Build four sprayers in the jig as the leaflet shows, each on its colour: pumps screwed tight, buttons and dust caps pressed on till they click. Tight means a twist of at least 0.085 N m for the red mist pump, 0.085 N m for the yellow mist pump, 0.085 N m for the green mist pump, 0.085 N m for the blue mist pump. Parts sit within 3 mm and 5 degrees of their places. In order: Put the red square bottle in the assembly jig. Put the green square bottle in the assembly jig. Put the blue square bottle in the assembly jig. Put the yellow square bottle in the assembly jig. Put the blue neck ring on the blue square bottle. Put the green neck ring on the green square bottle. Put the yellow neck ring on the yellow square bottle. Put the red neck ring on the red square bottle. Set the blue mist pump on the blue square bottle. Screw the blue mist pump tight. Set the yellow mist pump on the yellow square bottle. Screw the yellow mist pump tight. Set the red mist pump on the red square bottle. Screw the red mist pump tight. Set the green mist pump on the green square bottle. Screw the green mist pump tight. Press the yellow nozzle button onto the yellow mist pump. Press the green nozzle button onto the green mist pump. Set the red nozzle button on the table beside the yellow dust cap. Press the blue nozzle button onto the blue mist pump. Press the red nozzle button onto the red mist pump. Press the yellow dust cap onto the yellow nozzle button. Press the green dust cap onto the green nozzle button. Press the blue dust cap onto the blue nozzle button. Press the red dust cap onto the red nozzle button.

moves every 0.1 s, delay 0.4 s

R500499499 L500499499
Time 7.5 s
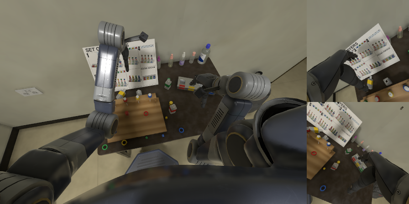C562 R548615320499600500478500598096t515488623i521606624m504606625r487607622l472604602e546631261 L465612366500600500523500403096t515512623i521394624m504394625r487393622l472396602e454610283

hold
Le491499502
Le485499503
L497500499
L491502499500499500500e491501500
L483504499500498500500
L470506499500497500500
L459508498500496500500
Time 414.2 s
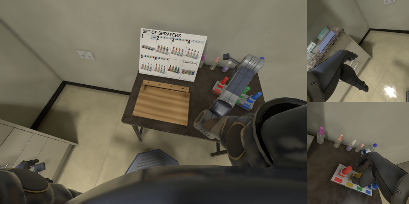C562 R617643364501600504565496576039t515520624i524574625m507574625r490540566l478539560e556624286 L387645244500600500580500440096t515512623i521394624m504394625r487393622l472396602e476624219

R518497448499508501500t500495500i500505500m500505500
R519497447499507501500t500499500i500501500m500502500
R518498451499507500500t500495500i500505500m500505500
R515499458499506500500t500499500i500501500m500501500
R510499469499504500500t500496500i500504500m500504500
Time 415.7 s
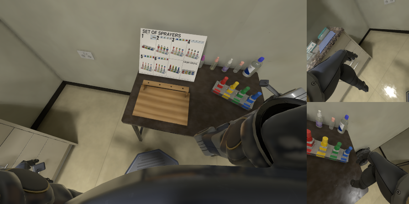C562 R635639316500600502582499557059t515510624i524584625m507584625r490540566l478539560e555629273 L387645245500600500580500440096t515512623i521394624m504394625r487393622l472396602e475624219

hold
hold
hold
hold
hold
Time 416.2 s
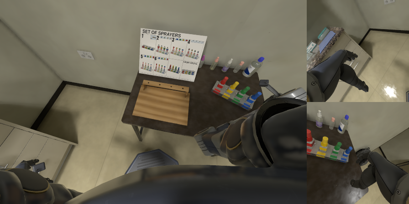C562 R635639316500600502582499557059t515510624i524584625m507584625r490540566l478539560e555629273 L387645245500600500580500440096t515512623i521394624m504394625r487393622l472396602e475624219

done
